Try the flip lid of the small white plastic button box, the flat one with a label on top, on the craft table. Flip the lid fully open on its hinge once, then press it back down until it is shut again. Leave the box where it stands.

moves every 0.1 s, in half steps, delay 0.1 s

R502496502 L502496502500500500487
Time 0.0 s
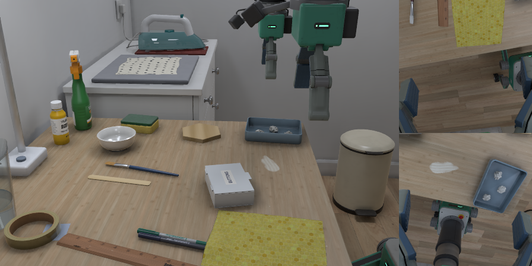C524 R540565489500600500507500600116e590505558 L538549385500600500507500600116e615458396

L502500512496508504500
L501508530488520512475
R504498502 L503516550482528518500
L503522564480530518484
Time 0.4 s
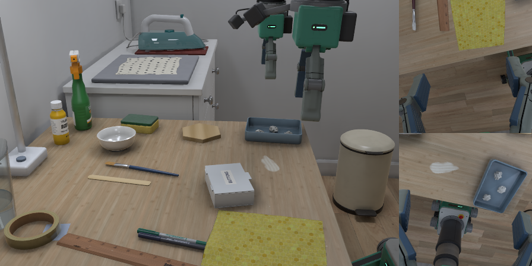C524 R540565488500600500507500600116e590505558 L538551388495600495516506599091e616457399

L502528570480532518500
L502534570482532518487
L504536568482530518500
L504538566482530518487
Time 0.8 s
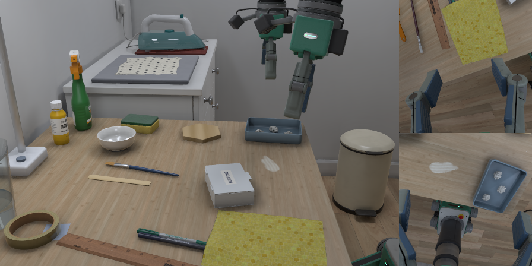C524 R540565489500600500507500600116e590505558 L538558402480597484536523590066e618455413

L504540566482532518500
L505540564482532518500
L505530548488522514500e497518560
L505514524494510508500e492508510
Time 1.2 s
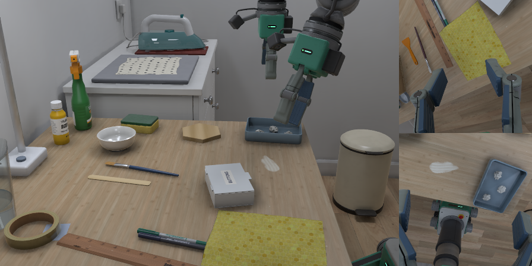C524 R540565489500600500507500600116e590505558 L538567416464590477551540576053e619457430

Le489498470
Le487496456
Le485498454
Le485500450
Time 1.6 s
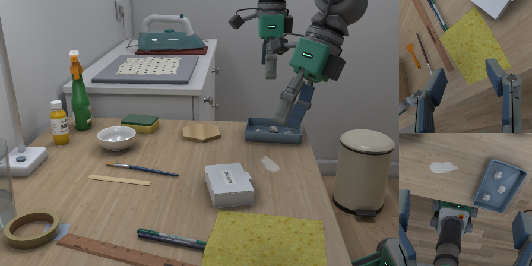C524 R540565489500600500507500600116e590505558 L538568417462589477552542575053e618457429

Le483502446
Le481504440
L502496500500500500488e480506436
L502508516496508504500e482510486
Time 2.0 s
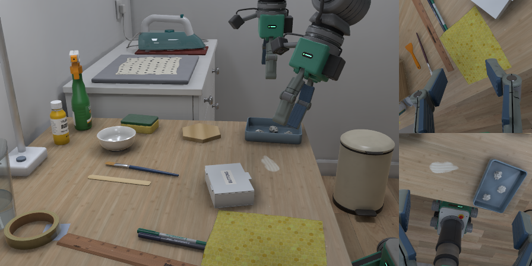C524 R540565489500600500507500600116e590505558 L538568417462589477552541575053e616456418

L501528540488520512500e488518570
L505530546486522512500e492520586
L505514528e489512526
Le483506464
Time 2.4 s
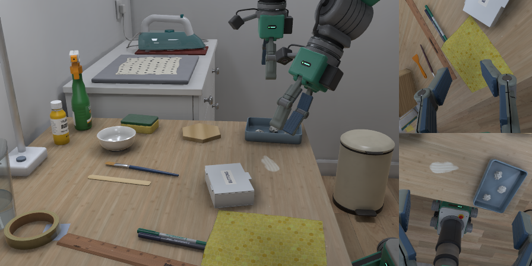C524 R540566489500600500507500600116e590505558 L538573424454585476557550565041e614459425

Le477506439
L502500500500502502487e477510449
L501518522494512508500e478518509
L501538546486524514487e478528570
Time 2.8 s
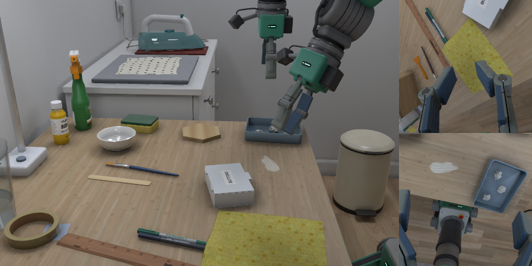C524 R540565488500600500507500600116e590505558 L538573424452585476557551565028e612459416

L503550560480530518500e474540587
L503552560480532518500
L499554556482532518500
L497556550482532518500e444564519
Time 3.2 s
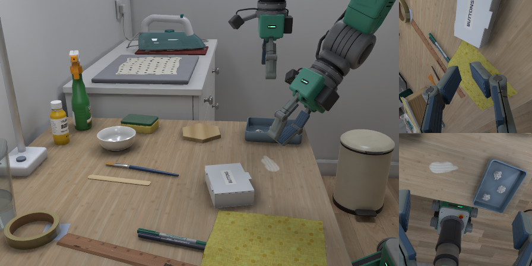C524 R540565489500600500507500600116e590505558 L538584435438575477562565543016e607466431

L491560544482532520500e436574505
L485560538484532520500e434582494
L483552526484530518500e442576491
L484536514484528518500e458562497
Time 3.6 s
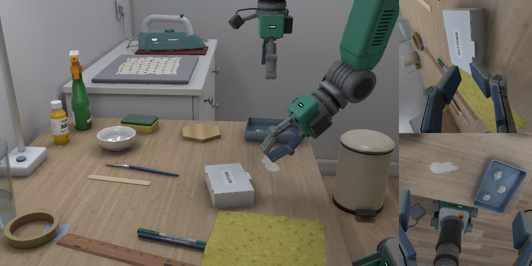C524 R540566489500600500507500600116e590505558 L535598444425563483560577520016e595480433

L492518504488520512500e478538501
hold
hold
hold
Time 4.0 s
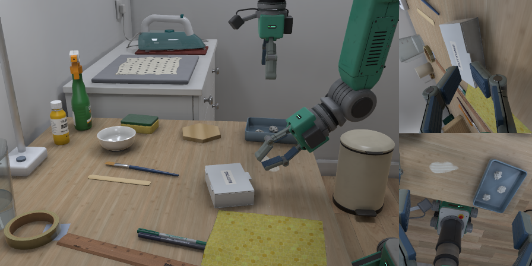C524 R540566489500600500507500600116e590505558 L534602445419557488557582508016e590488433

hold
L500496500
L494504496
L484518492500498500500
L478528489
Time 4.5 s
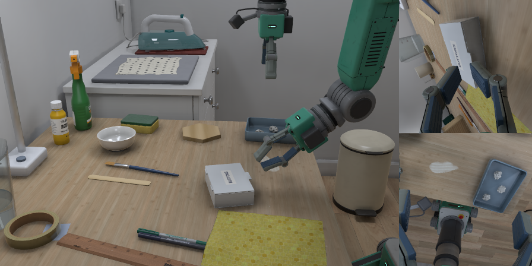C524 R540565489500600500507500600116e590505558 L533602445419557488557582508016e590489433

L476528491
L476520491
L478512493
L484502498
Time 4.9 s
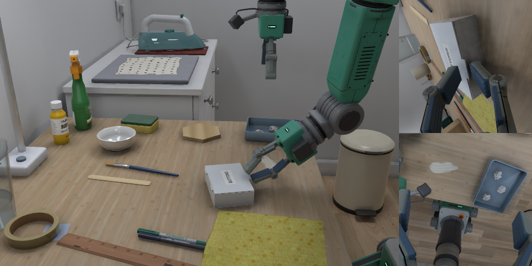C524 R540565489500600500507500600116e590505558 L527608443419558487557582509016e586495431

L490494500
L496486500
L500478500
L500470500
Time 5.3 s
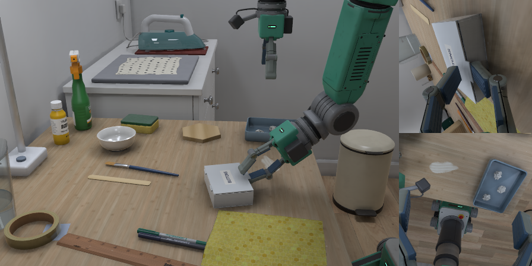C524 R540565489500600500507500600116e590505558 L525607442419557487557582509016e586495431

L498464500
L494460500
L490460500502500496500
L486460498502500492500
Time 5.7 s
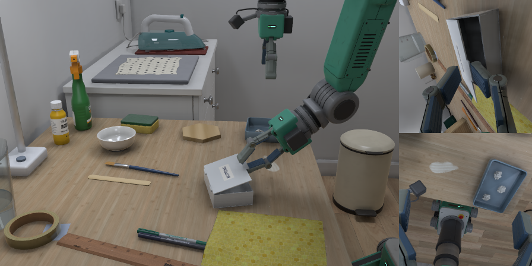C524 R540565489500600500507500600116e590505558 L524600442419558488557582509016e588490430

L482460498502500490500
L480466498500500488500
L478470495500500486500
L478472495502500486500
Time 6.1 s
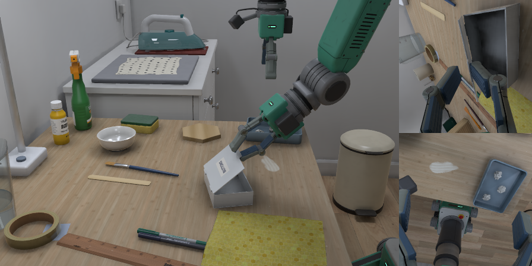C524 R540565489500600500507500600116e590505558 L520594442424564488563577510016e592483428

L478474495502500486500
L476478497502500484500
L476482497502500484500
L478484497502500486500e511504542
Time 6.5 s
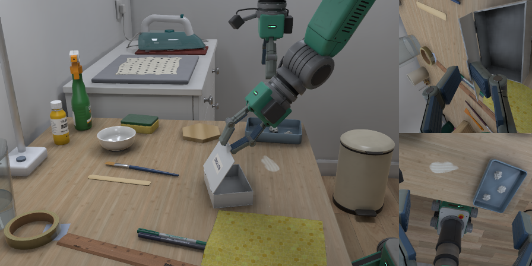C524 R540565489500600500507500600116e590505558 L514589441432572489572569511016e595479430

L482486496502498488500e507508540
L482488496502500488500e503512534
L480490500502500490500e488512490
L478492499502500488500e468512429
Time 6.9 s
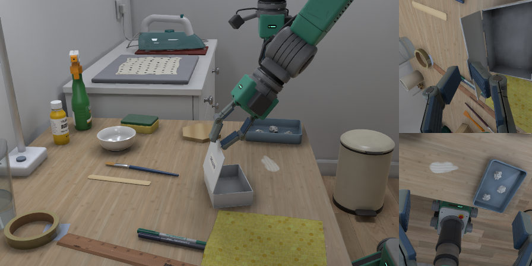C524 R540565489500600500507500600116e590504558 L509587440439579491578562512016e598479437

L480498494500500486500e455518389
L476498491502500486500e455530391
L476502493502500486500
L476502495502500488500
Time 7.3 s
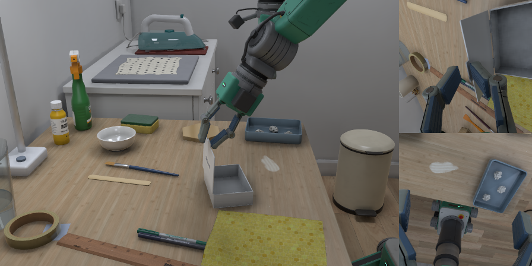C524 R540565489500600500507500600116e590504558 L504587439447584492583554514016e591482421

L478506497502500488500
L480510498502502490500
L484512498502502490500
L488512498500500492500
